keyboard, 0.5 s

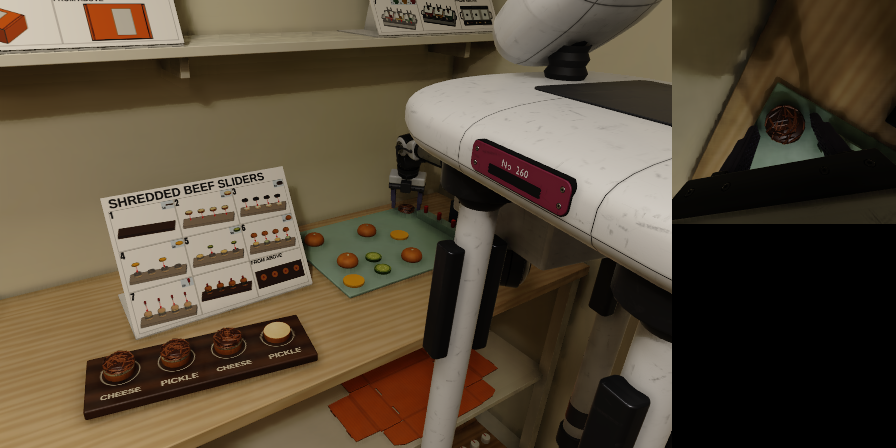R 241 643 1484, 6 98 21, 97 0 -26, 71. Base. Camera 673, 1 43 90, 100 -2 0

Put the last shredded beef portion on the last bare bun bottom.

> f3 x21
